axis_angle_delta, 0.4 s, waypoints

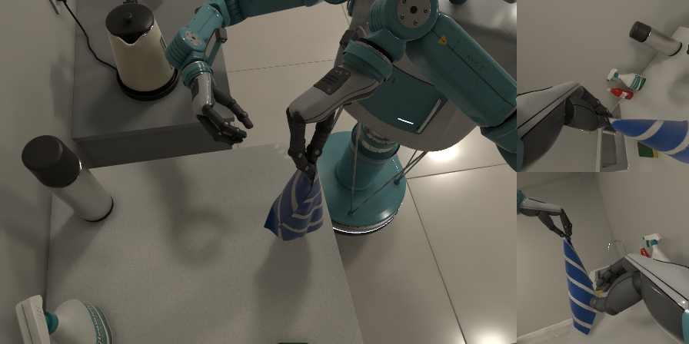R 505 -208 1097, -7 93 -35, 92 19 34, 22, tips 15 28 124, 21 65 125, 4 65 125. L 574 -40 1259, 45 28 -85, -83 48 -28, 0, tips 12 -46 124, 22 -50 126, 4 -50 125. Camera 829 36 1749, -37 -23 -90, -58 82 3

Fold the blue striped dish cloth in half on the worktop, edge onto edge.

right position: 0.0 0.0 0.0; gripper: 2.2; thumb: 0.0 0.0 0.0; index: 0.0 0.0 0.0; middle: 0.0 0.0 0.0
left position: 0.3 0.1 0.0; rotation: 0.91 -0.11 -0.40 18.4; thumb: 0.8 -3.8 -2.3; index: -0.4 2.8 -1.6; middle: 0.2 1.4 -0.8
